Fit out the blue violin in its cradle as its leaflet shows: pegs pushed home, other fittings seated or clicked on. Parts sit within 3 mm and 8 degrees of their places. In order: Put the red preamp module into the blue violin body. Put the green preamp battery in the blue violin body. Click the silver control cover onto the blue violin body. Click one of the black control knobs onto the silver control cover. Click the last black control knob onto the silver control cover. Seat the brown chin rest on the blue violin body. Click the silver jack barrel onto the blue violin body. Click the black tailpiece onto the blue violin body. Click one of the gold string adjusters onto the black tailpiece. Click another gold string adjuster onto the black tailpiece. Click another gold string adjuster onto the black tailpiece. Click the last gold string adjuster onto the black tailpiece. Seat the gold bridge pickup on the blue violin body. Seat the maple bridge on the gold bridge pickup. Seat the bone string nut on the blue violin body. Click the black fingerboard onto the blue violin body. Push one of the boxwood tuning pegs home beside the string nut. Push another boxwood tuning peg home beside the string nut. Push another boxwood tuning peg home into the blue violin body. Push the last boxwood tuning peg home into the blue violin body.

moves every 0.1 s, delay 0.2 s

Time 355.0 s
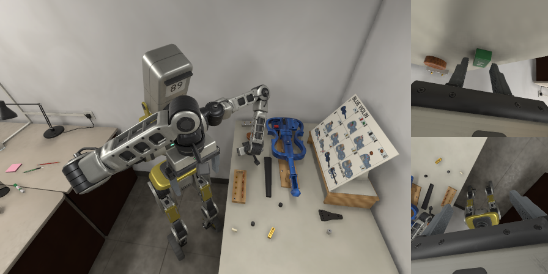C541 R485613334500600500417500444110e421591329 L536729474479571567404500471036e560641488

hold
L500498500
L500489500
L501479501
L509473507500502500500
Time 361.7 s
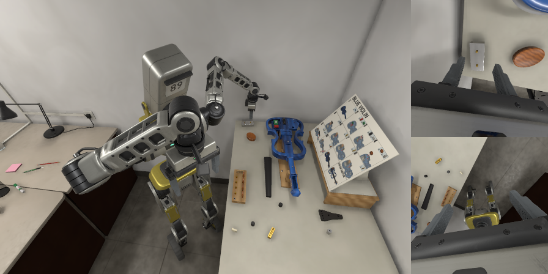C541 R485612334500600500417500444110e421590329 L558710538501600505488506401055e506610516

L498520501e506512503
L499511500e503508502
L500504500e501503501
Le501500500
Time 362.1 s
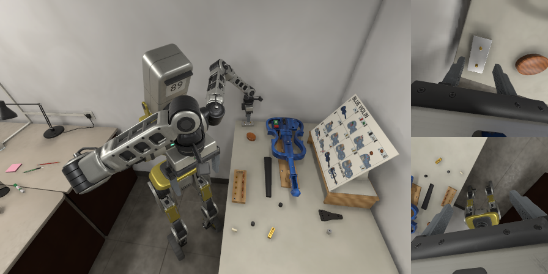C541 R485613334500600500417500444110e421591329 L555720540501600499500499400055e508615517

hold
hold
L500504500
L501510501
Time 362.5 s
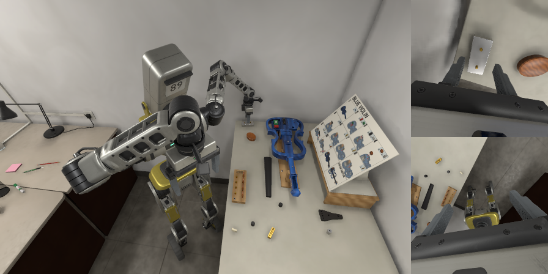C541 R485613334500600500417500444110e421590329 L555721540501600499499499400055e509616517

L502515501501500501500
L501517501
L500515500500500500500
L500512501
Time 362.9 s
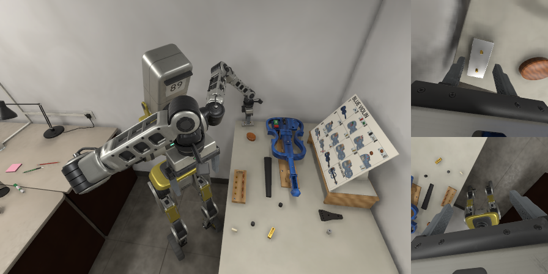C541 R485613334500600500417500444110e421590329 L556726540500600500499500400055e511620518

L500508500
L500504499500500500460
L500501500500500500460
L500500500500500500460
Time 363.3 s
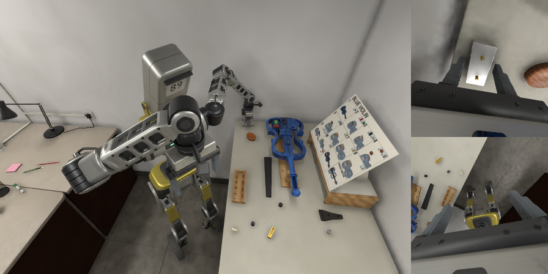C541 R485613334500600500417500444110e421590329 L556731540500600500499500400055e512623518

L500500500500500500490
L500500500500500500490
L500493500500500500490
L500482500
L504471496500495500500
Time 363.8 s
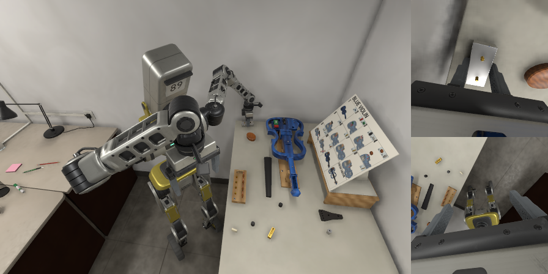C541 R485613334500600500417500444110e421590329 L556731540500600500499500400038e512622518

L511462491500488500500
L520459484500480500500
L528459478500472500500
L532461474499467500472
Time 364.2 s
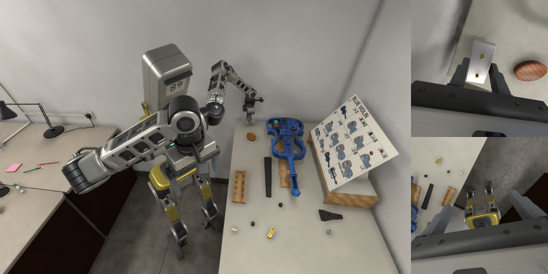C541 R485613334500600500417500444110e421590329 L559716537500600500512500401039e512610515

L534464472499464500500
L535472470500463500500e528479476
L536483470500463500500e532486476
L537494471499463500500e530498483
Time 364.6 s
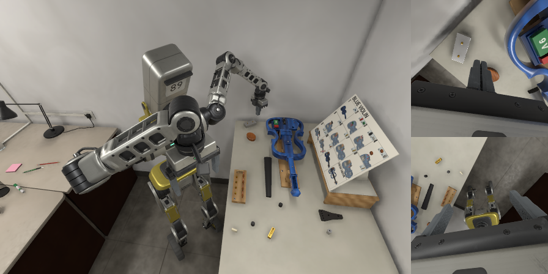C541 R485613334500600500417500444110e421591329 L574700526500600500560500420000e523599505

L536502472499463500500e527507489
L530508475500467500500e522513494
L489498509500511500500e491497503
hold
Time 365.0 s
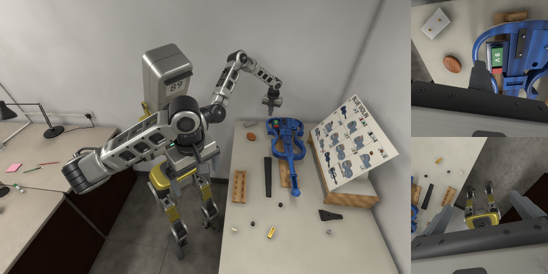C541 R485612334500600500417500444110e421590329 L588697515499600500591501458000e533599500

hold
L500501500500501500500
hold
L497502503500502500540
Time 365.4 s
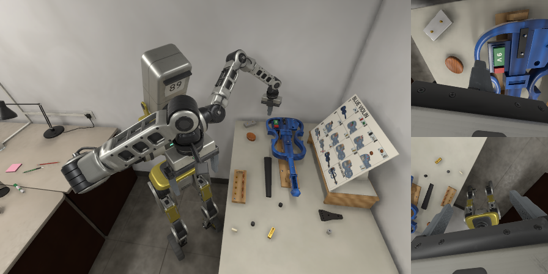C541 R484612334500600500417500444110e421591329 L585697517499600500586501449000e531598501

L489507509500508500540
L482514517500515500539
L473522526500522500500
L466526531500527499500
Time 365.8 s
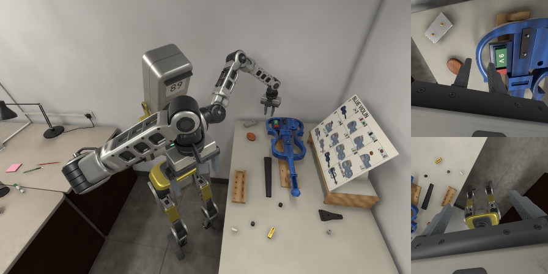C541 R485613334500600500417500444110e421591329 L583698519499600500583501444040e529599502

L464528533500529499500
L466528531500527500500
L472525526500522500500
L481522518501516500500
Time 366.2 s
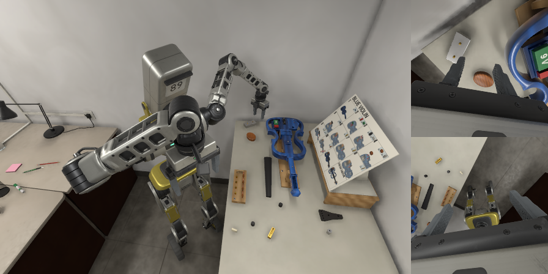C541 R485612334500600500417500444110e421591329 L567711533500600500552500414055e517609513

L491519508501508500500
L497513502e505506501
L500506500
hold
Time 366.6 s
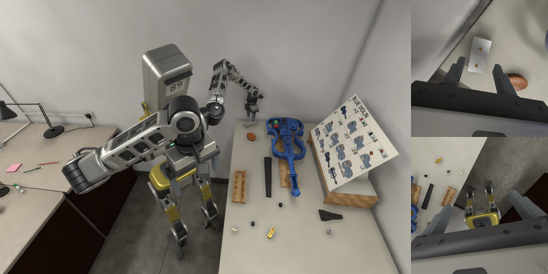C541 R485612334500600500417500444110e421590329 L560720539500600500534500406055e514615516

L500500501
hold
L500502500
L500508501500500501500
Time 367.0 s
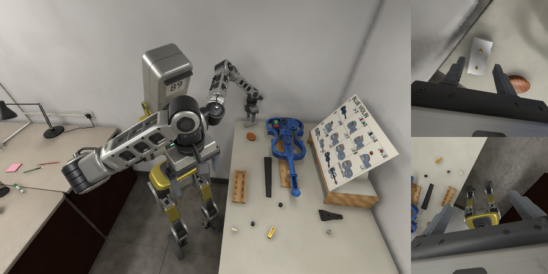C541 R485613334500600500417500444110e421590329 L560721539500600500534500406055e515615516

L500514502
L500517500
L500516500
L500513500
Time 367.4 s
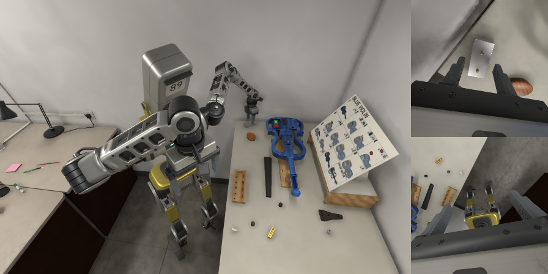C541 R485613334500600500417500444110e421590329 L560725540499600500534500406055e516618516

L500509500
L500505500
L500502500500500500460
L500500500500500500460
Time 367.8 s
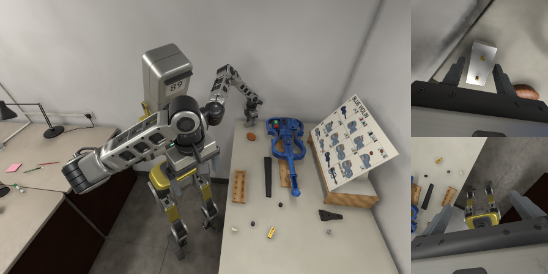C541 R485613334500600500417500444110e421590329 L560731540499600500534500406055e518622517

L500500500500500500460
L500500500500500500490
L500496500500500500490
L500487500500500500490
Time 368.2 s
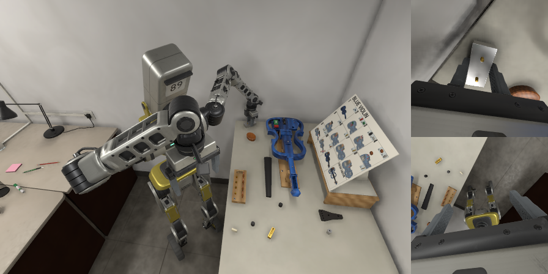C541 R485613334500600500417500444110e421590329 L560731540499600500534500406038e518622517

L501477498500498500500
L506467494500494500500
L513461488500488500500
L521460482500482500500
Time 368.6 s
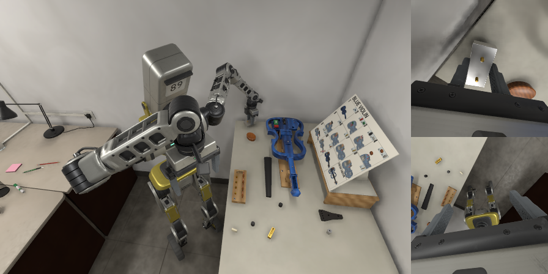C541 R485613334500600500417500444110e421590329 L561724539499600500537500407038e516615516

L526461477500478500500e514471482
L528462475500477500500e516473480
L530467473499475500500e518478480
L533476470499471500500e524486480
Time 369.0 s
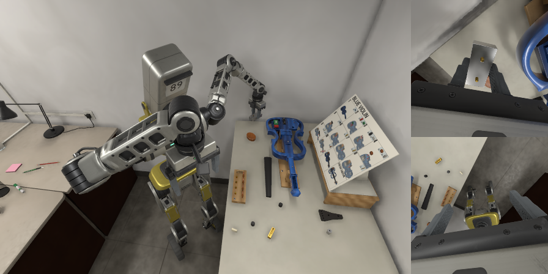C541 R485613334500600500417500444110e421590329 L571706531499600501561501421038e522602508

L536488468500468500500e526494482
L536499468500468500500e526504487
L532507472500472500500e525510489
L524513479500479499500e520513494
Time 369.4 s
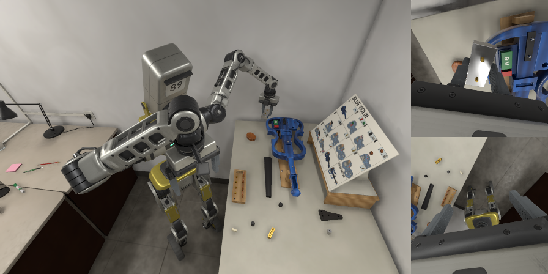C541 R485612334500600500417500444110e421590329 L584697519499600500587501450038e530598502

L515516486500486499500e513514499
L507515494
L502511499
L500505500
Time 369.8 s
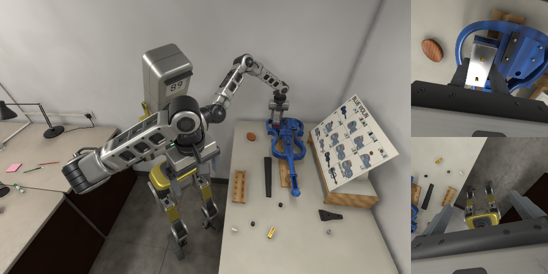C541 R485613334500600500417500444110e421590329 L595703509499600500598501483038e540605499

hold
hold
hold
L500501501
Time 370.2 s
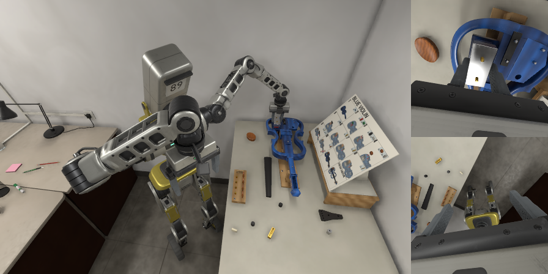C541 R485613334500600500417500444110e421590329 L596705509499600500598501483038e540605499

L500503501499500500500
L500504501499501501500
L501504502499501503500
L502504501498500505500
L502504500
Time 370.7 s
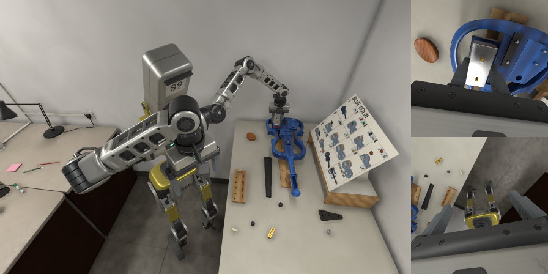C541 R485613334500600500417500444110e421590329 L596706510498600499598501482038e541607499

L500504500
hold
L498501499
L498500499
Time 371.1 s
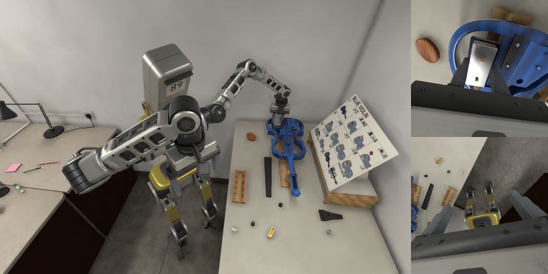C541 R485613334500600500417500444110e421590329 L596708510494600497598505482038e543610499

L498500499501500499500
L498501499501500497500
L499502499501500495500
L499503500
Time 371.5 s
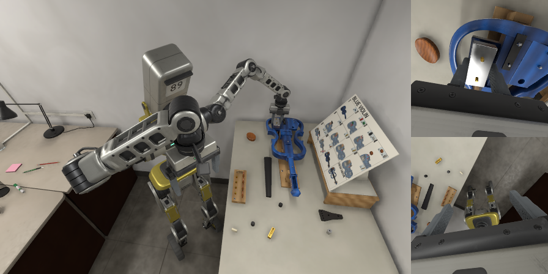C541 R485613334500600500417500444110e421590329 L595708510496600498598504482038e542608500

L500504500
L501505500
L501505500
L500504500
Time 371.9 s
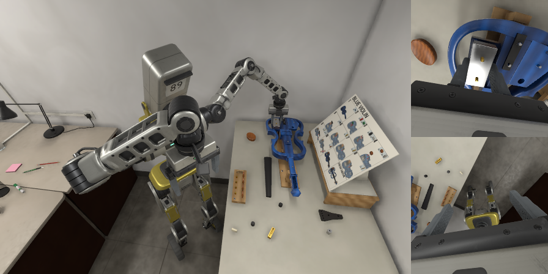C541 R485613334500600500417500444110e421590329 L595710510500600499598500482038e541608500

L500505500
hold
hold
L500504500
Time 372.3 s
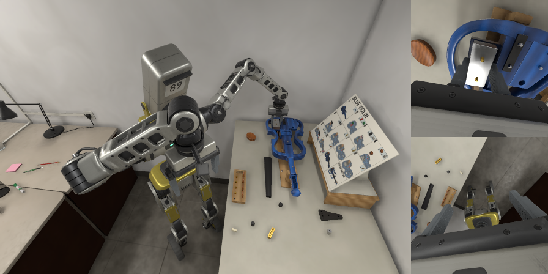C541 R484613333500600500417500444110e421590329 L595710510500600499598500482038e542609500

L500502500500500501515
L500502500500500501511
hold
hold
L500499500
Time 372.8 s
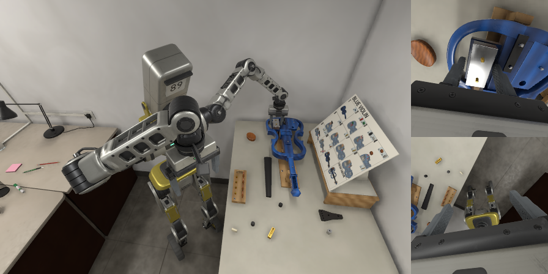C541 R485613334500600500417500444110e421591329 L595711510499600499598500482049e542609500

L500492500
L500484499500501500500
L498482491500508500500
L496486481500516500485
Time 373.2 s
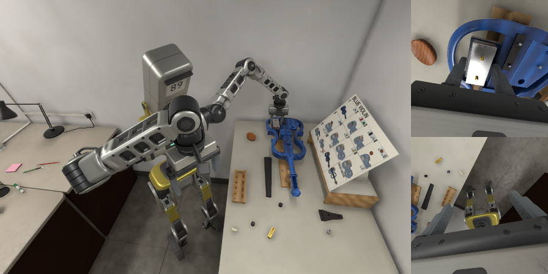C541 R485613334500600500417500444110e421590329 L595707509499600499598500482049e540607500

L494492470500524500500
L492496460499531500500
L492498456499535500500
L491498456500537499500
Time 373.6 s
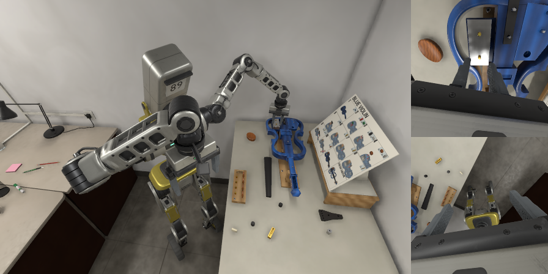C541 R485613334500600500417500444110e421590329 L593703497499600499586500449034e538602499

L491498455500537499500
L491497455500536500500
L490498455500536501500
L490498455499536500500
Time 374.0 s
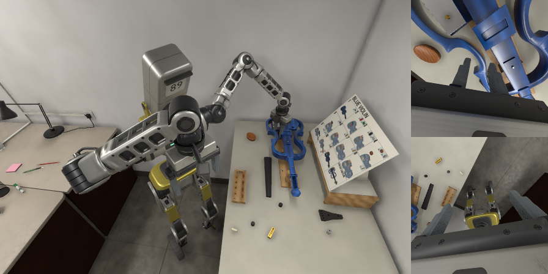C541 R485612334500600500417500444110e421590329 L590702479500600500551500414034e538601498

L491498455499536500500
L491498455500536500500e513507493
L491498455500536500500
L491498455500536500500
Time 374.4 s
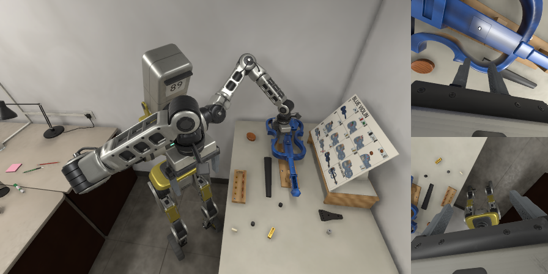C541 R485612334500600500417500444110e421590329 L586701457500600500490500401034e543603496

L490498455499536500500
L491498455499536500500
L491498456500536500500
L491498456500536500500
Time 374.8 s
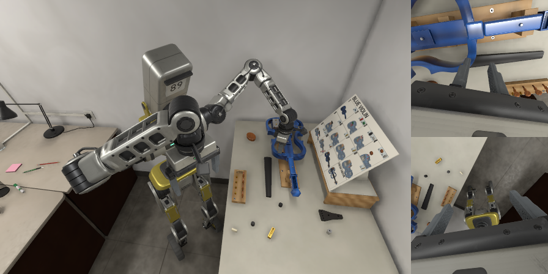C541 R485612334500600500417500444110e421590329 L582700439500600500444499417034e548609493

L491498455500536500500
L491498455500536500500
L491498455500536499500
L491498455499536499500e513571462
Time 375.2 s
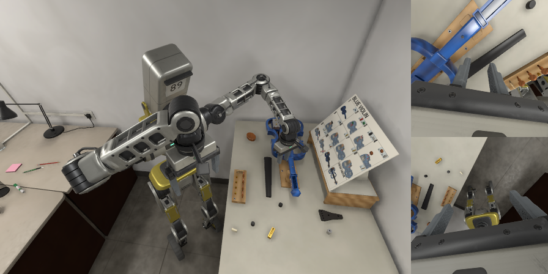C541 R485612334500600500417500444110e421590329 L578699417499600500406499467034e561634486

L491498455500536500500e509556454
L490499455500536500500e506541450
L490506456500535500500e505524454
L491515459500534499500e503513460
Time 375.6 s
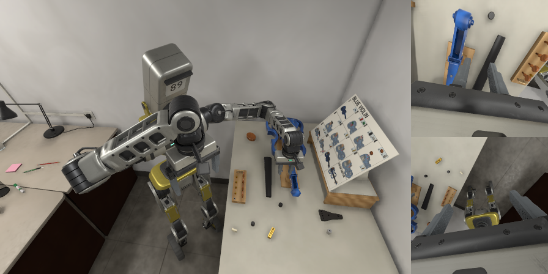C541 R485612334500600500417500444110e421590329 L575698396499600500402499522034e566659466

L493527466500528499500e499513470
L494537475500520500500e496515480
L497540487500512500500
L499536495499505500500
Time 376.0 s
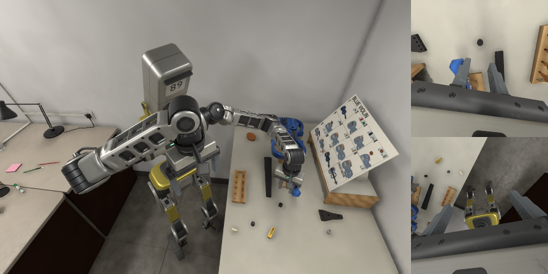C541 R485613334500600500417500444110e421590329 L572707382500600501419499558034e567664454

L499527498
L499518500
L500509500500500500500
hold
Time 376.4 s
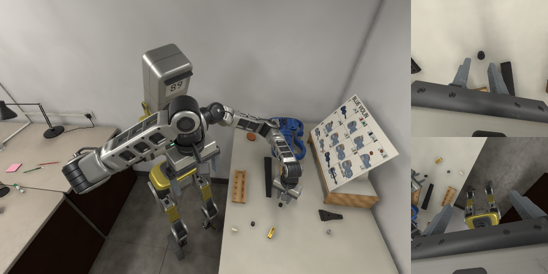C541 R485612334500600500417500444110e421590329 L572721380500600500423500564034e564670451

hold
hold
L498505501
L497512502
L498516501
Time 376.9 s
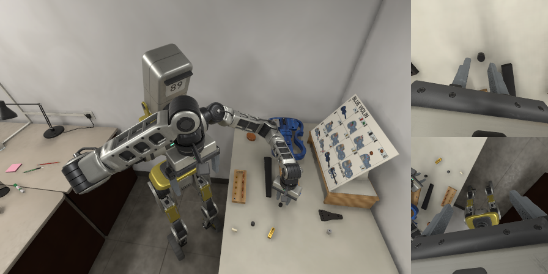C541 R485613334500600500417500444110e421590329 L572722380500600500423500564034e564670451

L499517501
L500515500
L500511500
L500506500
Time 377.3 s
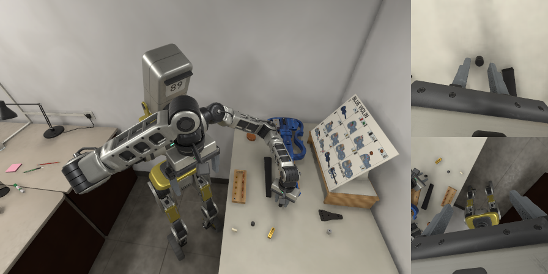C541 R485613334500600500417500444110e421590329 L571729380499600500423499564034e563673452

L500503500499500500466
hold
hold
hold
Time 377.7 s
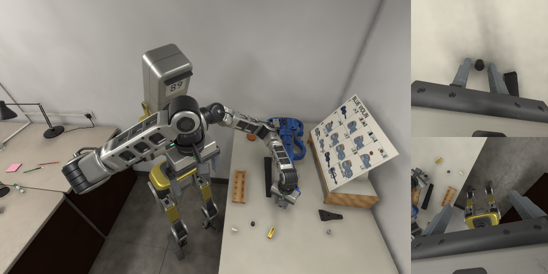C541 R485613334500600500417500444110e421590329 L571732380500600500423500564018e563673452

L500498500
L500490500
L500479501
L501465505501498500500
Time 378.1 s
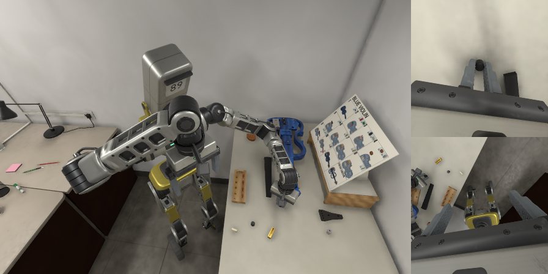C541 R485613334500600500417500444110e421590329 L571731380500600499423500564017e563673452

L502457511501494500500
L505459524500488500500
L508467537500482500500
L510479547500478501500
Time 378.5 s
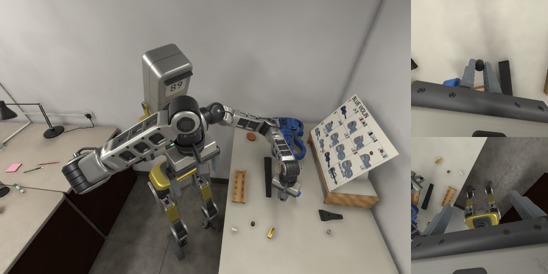C541 R485613333500600500417500444110e421590329 L571715384500600499419500559017e566666458

L511489552500475501500
L512494554500474501500
L511494554501474501500
L511494553501474500500
